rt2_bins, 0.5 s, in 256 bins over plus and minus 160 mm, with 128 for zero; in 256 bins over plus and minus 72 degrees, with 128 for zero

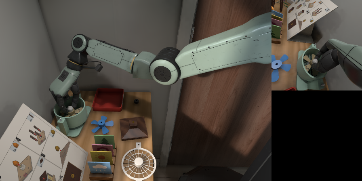R 765 -163 835, 3 4 -100, 62 78 5, 8, tips 20 37 149, 21 74 151, 9 54 75, -14 51 68. Base. Camera 468 411 1426, 3 -76 -65, -100 -4 0

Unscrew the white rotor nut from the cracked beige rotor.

0 128 128 128 128 128 128 218 126 123 128 127 135 128 128 127 135 128 128 133 128 128 128
